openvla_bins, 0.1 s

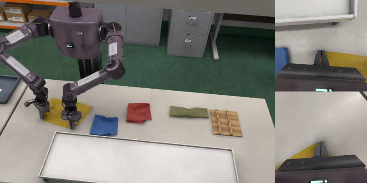R -609 162 1643, -18 78 60, -70 -53 48, 3. L -404 221 1596, -8 82 56, -97 -20 15, 3. Base. Camera 2130, 3 -69 -72

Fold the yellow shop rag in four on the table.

129 128 128 128 128 128 9 127 128 128 128 128 128 13 128 128 128
